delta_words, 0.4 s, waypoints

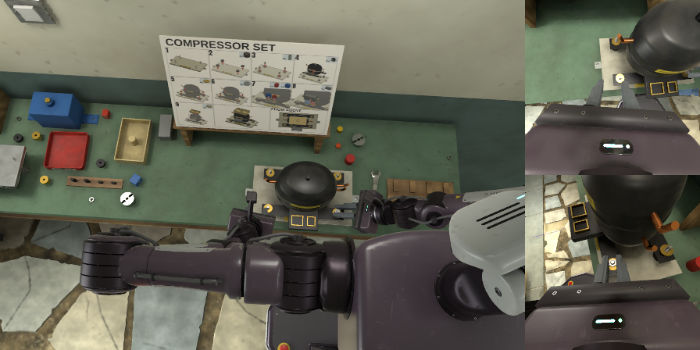R 220 1281 324, -71 68 19, 25 -1 97, 12. L -13 1209 307, 13 82 56, 97 0 -23, 32. Base. Camera 1339, 0 95 32, 100 0 0

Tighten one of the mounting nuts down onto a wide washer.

R left 1 cw 17 tipleft 1 close 2 L right 0 B500500500
